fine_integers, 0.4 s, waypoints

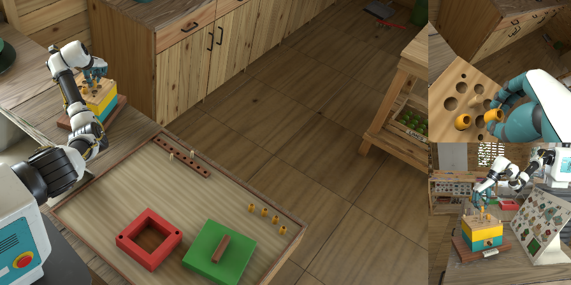R 518 -604 200, 0 0 -100, 46 -89 0, 14, tips 15 32 125, 24 61 125, 6 60 126, -10 43 56, -22 42 51. Base. Camera -677 54 1288, 45 -53 -72, -69 -72 10
51753,-60440,20043,30511,7479,-27,1393,1511,3155,12488,2382,6085,12505,559,6013,12554,-974,4320,5595,-2209,4209,5066,0,0,0

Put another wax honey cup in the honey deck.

51683,-60348,17516,30508,7479,-11,0,1464,4370,12165,2323,5634,12347,543,5171,12192,-983,4340,5592,-2178,4211,5057,-5,13,5
